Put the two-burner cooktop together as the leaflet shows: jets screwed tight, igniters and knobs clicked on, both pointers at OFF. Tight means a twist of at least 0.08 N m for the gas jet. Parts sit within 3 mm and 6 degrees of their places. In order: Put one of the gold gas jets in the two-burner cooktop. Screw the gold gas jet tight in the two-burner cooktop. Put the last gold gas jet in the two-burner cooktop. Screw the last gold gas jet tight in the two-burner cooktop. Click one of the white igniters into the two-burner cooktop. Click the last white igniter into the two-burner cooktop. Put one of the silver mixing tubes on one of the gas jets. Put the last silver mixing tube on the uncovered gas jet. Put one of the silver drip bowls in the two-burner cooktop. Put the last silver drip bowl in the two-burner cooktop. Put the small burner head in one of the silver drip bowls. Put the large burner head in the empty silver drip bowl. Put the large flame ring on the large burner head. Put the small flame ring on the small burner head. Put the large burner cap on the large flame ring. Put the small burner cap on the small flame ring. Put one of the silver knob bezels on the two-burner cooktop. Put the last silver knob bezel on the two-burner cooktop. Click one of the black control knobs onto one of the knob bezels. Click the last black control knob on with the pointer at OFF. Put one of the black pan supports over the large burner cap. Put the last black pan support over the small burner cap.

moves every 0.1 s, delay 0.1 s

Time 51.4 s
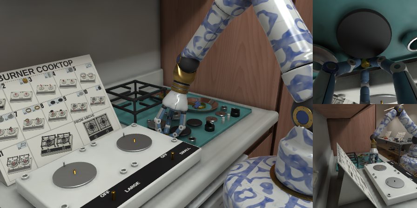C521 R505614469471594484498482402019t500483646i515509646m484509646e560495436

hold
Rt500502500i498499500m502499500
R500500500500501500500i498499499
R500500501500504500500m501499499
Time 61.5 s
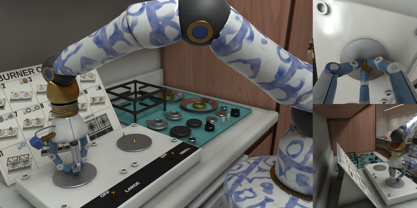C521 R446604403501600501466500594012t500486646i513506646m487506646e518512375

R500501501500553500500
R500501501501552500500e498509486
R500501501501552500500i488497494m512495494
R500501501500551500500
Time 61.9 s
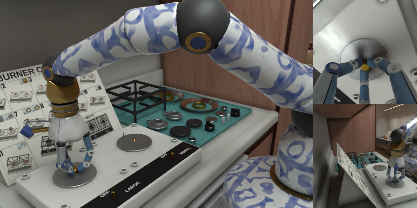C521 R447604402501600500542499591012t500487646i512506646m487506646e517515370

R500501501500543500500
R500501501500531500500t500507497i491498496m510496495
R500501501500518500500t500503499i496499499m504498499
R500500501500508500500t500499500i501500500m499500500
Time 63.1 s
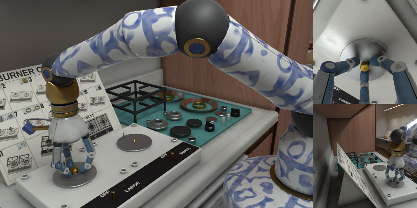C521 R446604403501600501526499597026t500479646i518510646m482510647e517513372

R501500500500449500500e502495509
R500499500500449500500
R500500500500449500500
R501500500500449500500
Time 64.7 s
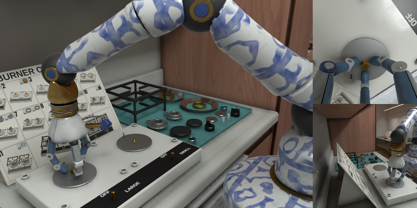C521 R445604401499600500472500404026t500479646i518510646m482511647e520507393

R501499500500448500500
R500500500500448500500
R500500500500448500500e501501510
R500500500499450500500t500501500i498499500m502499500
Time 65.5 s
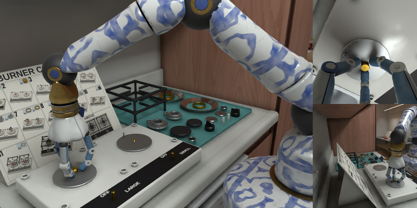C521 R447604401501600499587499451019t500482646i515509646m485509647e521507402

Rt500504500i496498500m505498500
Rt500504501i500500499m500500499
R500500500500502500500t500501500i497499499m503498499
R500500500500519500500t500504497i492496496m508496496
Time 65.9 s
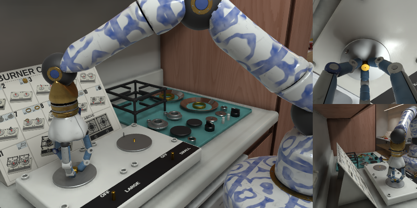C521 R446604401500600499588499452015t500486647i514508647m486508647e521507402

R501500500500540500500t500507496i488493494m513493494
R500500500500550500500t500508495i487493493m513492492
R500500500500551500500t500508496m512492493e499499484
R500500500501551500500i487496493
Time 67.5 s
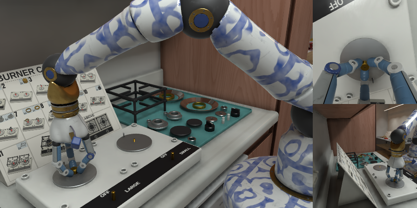C521 R446604403500600501403500526012t500486646i513506646m488506646e519509381

R500499501500552500500e498505486
R500499501500552500500
R499500501501551500500
R500499501501551500500
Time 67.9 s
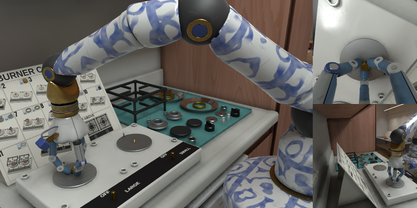C521 R446604403501600500450500586012t500486646i512506646m487506647e517512376

R500499501500551500500
R500500501500551500500
R500499500501551500500e498508486
R500500500501551500500i488497495m513495494
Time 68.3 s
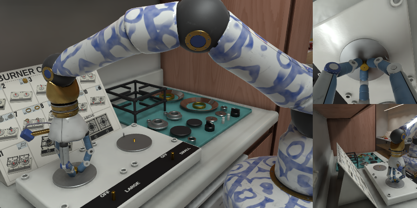C521 R447604403501600500524500597012t500486646i512506646m487506647e517514371

R500500501500550501500
R500500501500542501500
R500500501500530500500t500507497i490497495m510495495
R500500501500518500500t500502499i496499498m504498498
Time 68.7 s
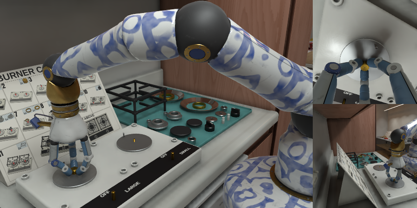C521 R447604402501600500579500561012t500486646i512507647m487507647e516517367

R500500501500508500500t500499500i501500500m499500500
R500500500500503500500t500499500i501501500
R500500500500499500500t500498500i501501500m499501500
R500500500500481500500t500498500i502502500m498501500e500499501
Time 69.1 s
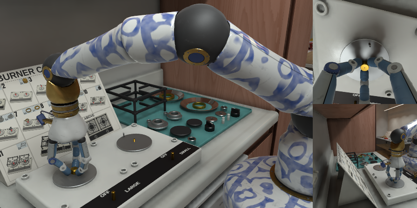C521 R447604402501600500586499551016t500484646i514507647m485507647e516517367

R500500500500461500500t500495500i505503500m495503500
R500500500500450500500m495504500
R501500501500448500500m496504500
R501500500500449500500
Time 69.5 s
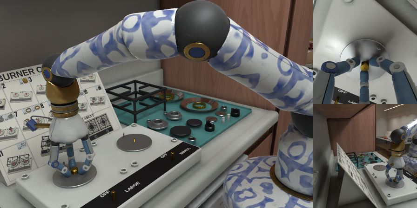C521 R447604403501600500544499590025t500480646i518510647m481510647e517514371

R500500500500448500500i501501500
R500500500500448500500m501500500e501495509
R499500500500449500500t500499500
R500500500500449500500
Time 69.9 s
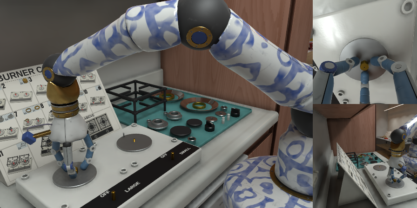C521 R446604403500600501468499595027t500479646i518511647m480511647e518511375

R500500500499449500500
R500500500500449500500
R500500500500448500500
R500499500500449500500e501497510
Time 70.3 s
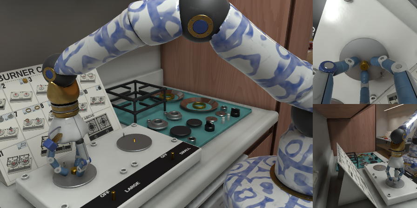C521 R445604403499600501411499546027t500478646i518511647m481511647e519509381

R500499501500448500500
R500500500500449499500
R500500500500448499500
R500499500500448500500
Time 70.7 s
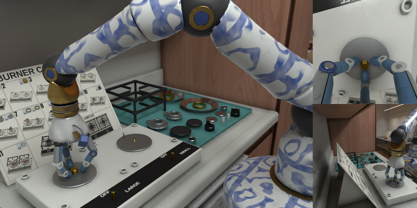C521 R445604402499600501405500470027t500478646i518511647m481511647e519508386

R501499500500448500500
R501500500500448500500
R500500500500449500500e501499510
R500500500500449500500
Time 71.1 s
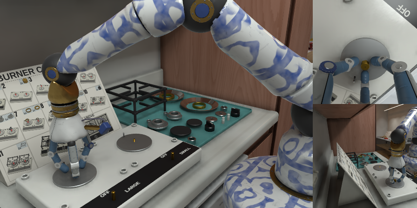C521 R445604402499600500454500411027t500478646i518511647m481511647e520507391

R500500500500449500500
R500500500500449500500
R500500500500448500500
R501500500500448500500e501500510
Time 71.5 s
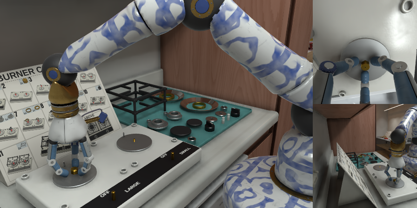C521 R446604401499600499529500404027t500478646i518511647m481511647e520507397

R501500500500450500500t500502500i498499500m502499500
R500500500500459500500t500504500i496497500m505497500
R500500500500469500500t500504500i496497500
R500500500500483500500t500504500i495497500m505497500
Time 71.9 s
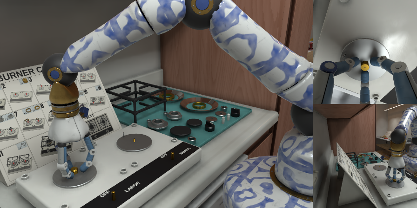C521 R447604401500600499586500448020t500482646i516509647m485509647e521507401

Rt500504500i495497500m505497500
Rt500504501i495497500m501500500
Rt500504500i499500499
R500501500500503500500t500502499i495498498m505497498
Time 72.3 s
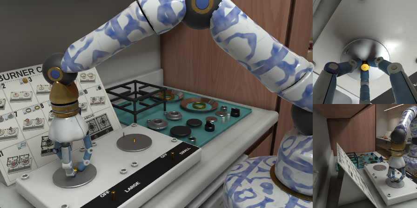C521 R447604401500600499588500453015t500485647i513507648m486508648e521507401

R500501500500519500500t500505497i492495495m511494495
R500500500500539500500t500507496i487492493m514491493
R500500500500550500500t500508496i486493493m513492493
R500500500500552500500t500508496i486495493
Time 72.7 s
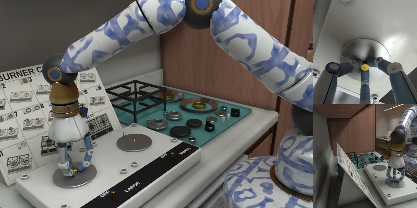C521 R446604401500600499563500423012t500486646i513506647m488508647e521507398

R500500500500551500500m512492493e498500485
R500499500500551500500i486496493
R500500500500552500500
R500500501500552500500
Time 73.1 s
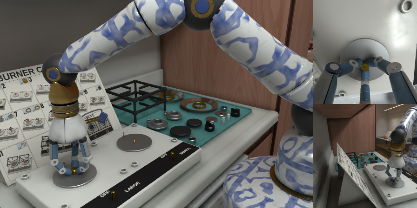C521 R446604401499600499491499400012t500486646i513506647m488507647e520506393

R500500501500551500500
R500499500500551500500
R500500500500551500500i485497493m511491493e498503485
R500500501500552500500
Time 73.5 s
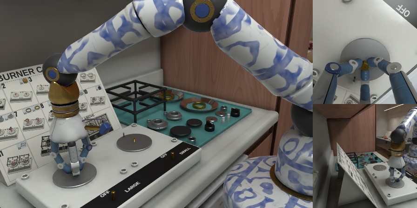C521 R445604402499600500424499435012t500486646i513506647m488507647e520507387

R500500501500551500500
R500500500500551500500
R500500500500551500500
R500500500500551500500
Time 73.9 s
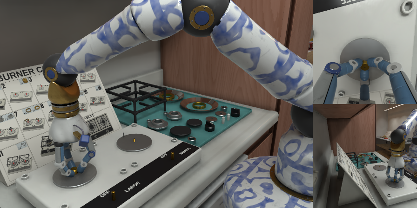C521 R445604402499600501400499508012t500486646i513506647m487506647e519508382

R500500500500551500500e497505486
R500500501500551500500
R500500501500551500500
R500500501500551500500
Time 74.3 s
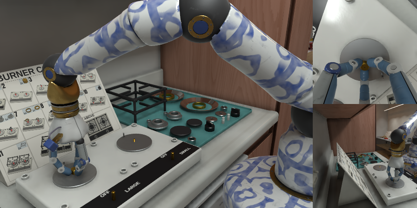C521 R446604403500600501434499575012t500486646i512506647m487506647e518510377

R500500500500551500500
R500500500500552500500e497508486
R500500500500552500500m512493494
R500500500500551500500
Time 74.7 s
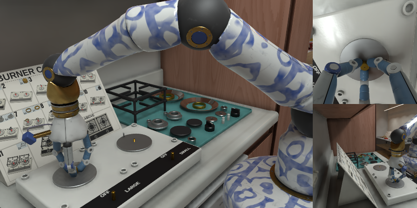C521 R446604403501600501505499600012t500486646i512506647m487506647e517513372

R500500500500551500500
R500500500500550500500
R500500500500541500500
R500500500500530500500t500507497i489497495m510494495
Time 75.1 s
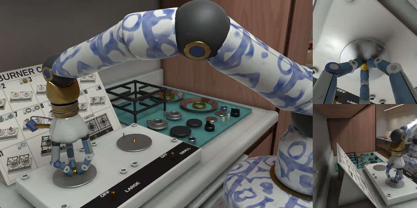C521 R447604402501600500572499570012t500486646i512506647m487507647e516516368

R500500500500518500500t500503498i496499498m504498498
R500500500500508500500t500499500i501500500m499500500
R500500500500503500500t500499500i501501500m499500500
R500500500500499500500t500498500i501501500m498500500e500502497
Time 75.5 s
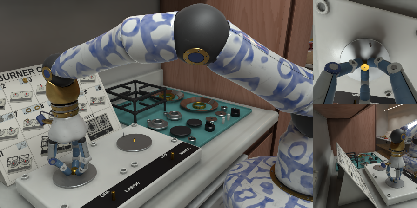C521 R447604402501600499586499551015t500485646i514507647m486508647e516517367

R500500500500482500500t500497500i501502500m498501500e501500500
R500500501500461500500t500495500i505504500m495503500
R500500501500450500500i506504499m495503499
R500500501500448501500m495503499
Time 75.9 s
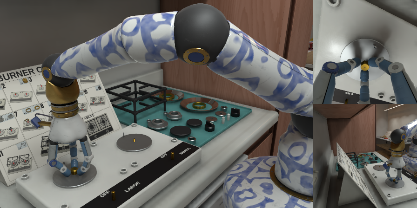C521 R447604402501600500561499580022t500481646i516509647m483509647e516515370

R500500500500449500500t500499500i502501500m499501500
R500499500500448500500
R500499500500448500500e502494509
R500500500500448500500
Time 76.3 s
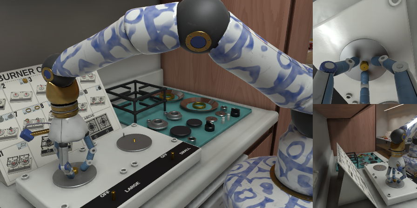C521 R446604403501600501487499599028t500479646i519511646m481511647e518512374

R500500500500449500500
R500500501499449500500i499500500
R500500501500448500500
R500500500500448500500
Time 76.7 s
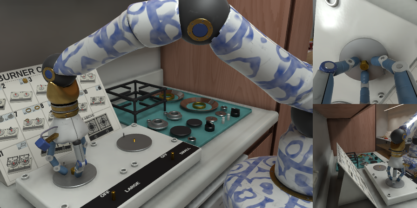C521 R446604403500600501421499561027t500479646i519511646m481510646e518510380

R500499500500449500500e501497510
R500499500500449500500
R500500500500448500500
R500500500500448500500
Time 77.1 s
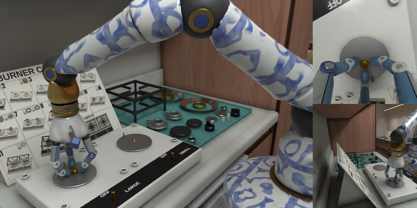C521 R445604402499600501401499488027t500479646i518511646m481511647e519508385

R500500500500449499500
R500500500500449499500
R500500500500448500500e501498510
R501500500500448500500
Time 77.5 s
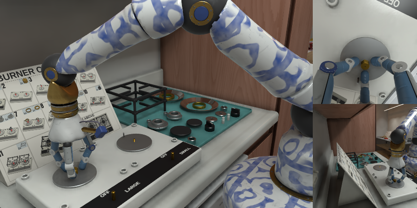C521 R445604402499600500438500422027t500479646i518511646m481511647e520507390

R501500500500449500500
R500500500500449500500
R500500500500449500500
R500500499500449500500
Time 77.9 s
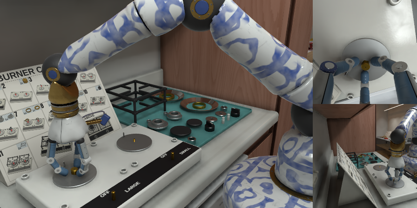C521 R446604401499600500511500401027t500479646i518511646m481510646e520507396

R500500499500449500500e501501509
R500500500500449500500t500502500i499499500m502499500
R500500500500458500500t500504500i496497500m504498500
R500500500500470500500t500504500m504498500
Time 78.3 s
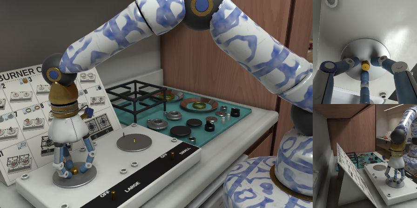C521 R446604401500600499576500435025t500480646i518511646m482510646e521507400

R501500500500484500500t500504500i496497500m504498500
R501500501500494500500t500504500i496497500m504498500
Rt500504500i496497500m504498500
Rt500505500i499500500m500501500
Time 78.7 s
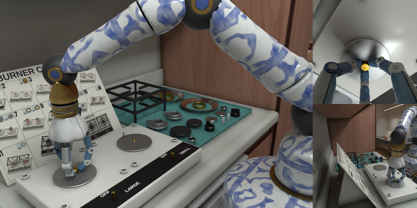C521 R447604402500600499588500453015t500485647i513508647m486508647e521507401

R500501500500503500500t500503498i495497497m505497497
R500501500500520500500t500507495i489493493m512493493
R500500500500540500500t500512493i483490489m519489489
R500500500500549500500t500514493i481490489m519489489
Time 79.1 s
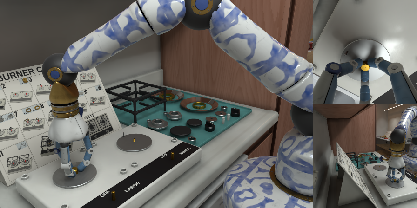C521 R446604401500600499576499435013t500486646i513506646m487508646e521507400

R500499500500551500500i481492489m518489489e498499486
R500499500500552500500i480493489m517489489
R500500500500551500500t500512493
R500499500500552500500i480494489
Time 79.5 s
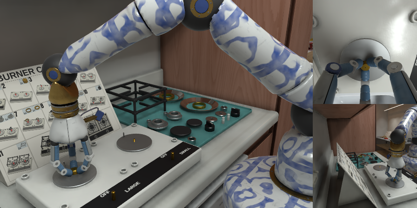C521 R446604401499600499510499401011t500487646i513505646m488508646e520507394

R500499500500552500500
R500499500500551500500e499501485
R500499500500551500500
R499499500500551500500i479495489
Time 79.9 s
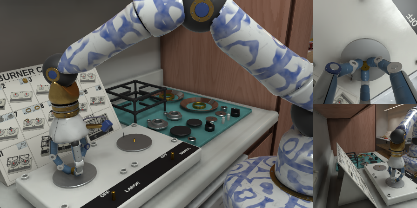C521 R446604402499600500437499422011t500487645i513505646m488507646e520507388

R499499500500551500500
R499499500500551500500
R499499500500552500500
R499499501501551500500
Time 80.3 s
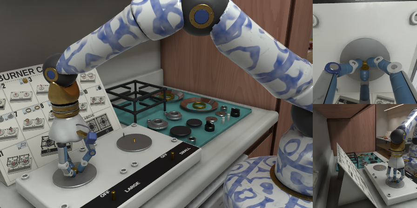C521 R445604402499600500401499488011t500487646i513505646m488506646e519508384

R499499501501551500500e497505485
R499499501500551500500
R499498501500551500500
R500498501500551500500
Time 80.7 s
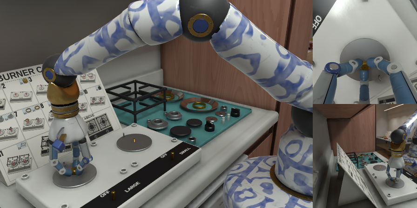C521 R446604403500600501421500561011t500486646i512505646m487506646e518510378

R500499501500551500500i479496489m517490490
R500499501500552500500e498507486
R500499501501552500500i478498489m515487490
R499499501501552500500
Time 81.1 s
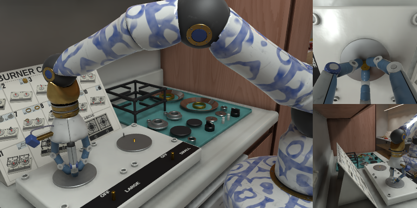C521 R446604402501600500486500599011t500487645i513503646m489510646e517513373

R500499502500550500500t500511494i479502490m512484490
R501499501500541500500t501508496i484505494m507483492
R501499501500531500500t501510495i483505493m507480491
R502500500500517500500t501512495i482506493m508477490
